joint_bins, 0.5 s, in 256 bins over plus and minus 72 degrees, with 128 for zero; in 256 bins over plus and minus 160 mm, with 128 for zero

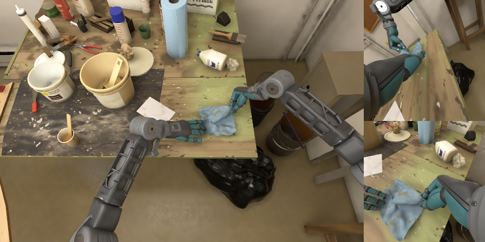R joints 61 8 -59 59 64 -67 34, 629 60 830, -39 35 -85, 91 29 -30, 0, tips 18 42 125, 26 49 125, 5 41 122, -10 43 56. L joints 22 49 -25 97 85 -66 -58, 523 257 791, 13 -8 -99, -28 95 -11, 19, tips 56 -104 74, 25 -135 106, 6 -140 114, -16 -143 100. Torso joints 357. Base. Camera 193 232 1587, 46 4 -89, 1 -100 -4

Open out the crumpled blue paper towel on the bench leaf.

128 128 128 128 128 128 128 0 128 128 128 128 128 128 128 128 128 128 128 128 154 119 121 109 127 109 122 69 128 128 128 129 120 120 125 112 117 128 127 127 128 128 128 128
